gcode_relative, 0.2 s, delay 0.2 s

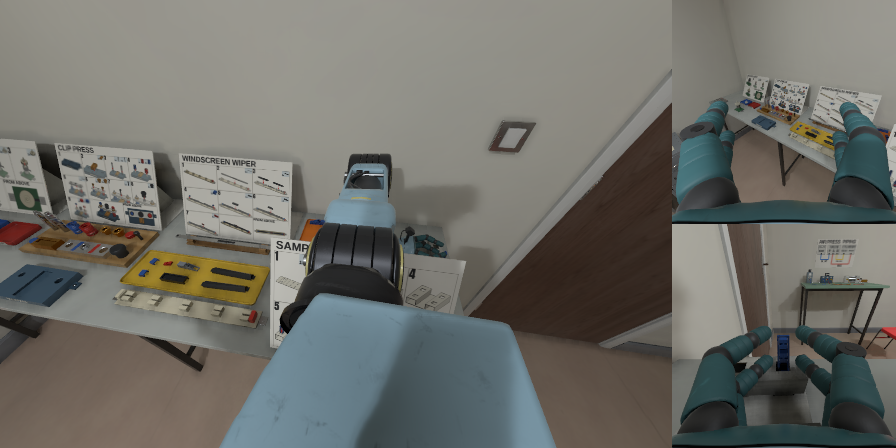R -180 -585 71, -100 -2 -5, -2 100 0, 24, tips 19 -20 131, 19 20 131, -19 21 131, -19 -21 131. L 454 139 517, 62 -78 -7, -78 -62 -6, 112, tips 19 66 131, 19 -66 131, -19 -66 131, -19 66 131. Base. Head -80 44. Camera 65 -82 640, 13 -71 -70, -98 -18 0

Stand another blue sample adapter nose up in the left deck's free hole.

T1 G91 G1 X-2.0 Y-1.7 Z29.5 A1.9 B-8.4 C0.4 S24.1
